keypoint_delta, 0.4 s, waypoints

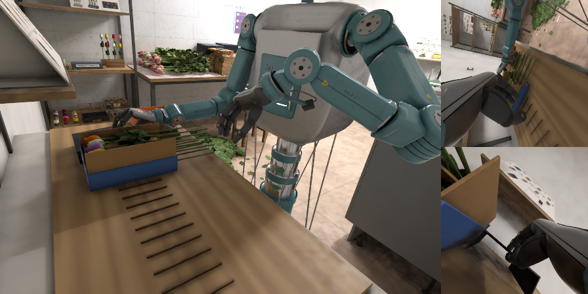R -334 351 795, -65 59 -47, -48 -81 -34, 4, tips 15 37 124, 21 55 126, 4 57 125. L 42 228 549, -42 87 -28, 54 -1 -84, 31, tips 15 -24 124, 21 -70 125, 4 -70 125. Base. Camera 1219, 3 43 90, 100 -7 0

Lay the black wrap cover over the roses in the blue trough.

R523436514487477489494482493t501516494i498484493m500494497 L500500500502500496497500504t499500500i500500500m500500500
